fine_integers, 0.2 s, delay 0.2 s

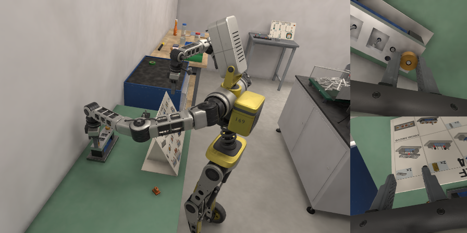R 366 4 302, 0 0 -100, -42 91 0, 44. L 532 450 99, 0 -1 -100, -67 74 0, 26. Base. Camera -248 1038 910, 41 -73 -55, -83 -54 9
36587,422,30223,6799,-30659,-33,4373,53234,45031,9932,11354,-29276,78,2609,0,0,0

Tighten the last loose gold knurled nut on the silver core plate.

36547,441,30241,6801,-30662,-29,4373,53144,45126,9931,10597,-29592,-40,4102,-3,5,-1
